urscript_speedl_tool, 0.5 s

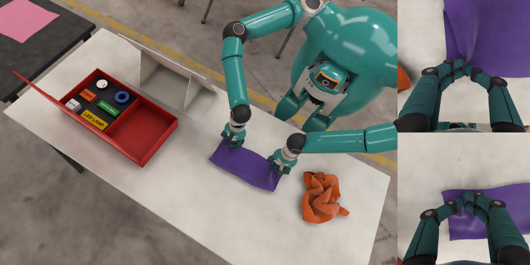R 200 1021 495, 2 100 -1, 85 -2 -52, 0, tips 0 -8 143, 12 7 145, -12 7 145. L 385 1021 384, 2 100 0, -86 2 52, 0, tips 0 9 144, 12 -7 145, -12 -6 145. Base. Camera 1041, 5 88 47, 100 -6 0

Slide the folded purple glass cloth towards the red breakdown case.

speedl(in_tool([0.000, 0.000, 0.000, 0.00, 0.00, 0.00]), a=5) # right
rq_move(172) # right
set_thumb([0.000, -0.021, 0.002]) # right
set_index([0.000, 0.019, 0.001]) # right
set_middle([0.000, 0.019, 0.002]) # right
speedl(in_tool([0.000, 0.000, 0.000, 0.00, 0.00, 0.00]), a=5) # left
rq_move(174) # left
set_thumb([0.000, 0.021, 0.002]) # left
set_index([0.000, -0.017, 0.001]) # left
set_middle([0.000, -0.018, 0.001]) # left
set_base([0.000, 0.000, 0.000])
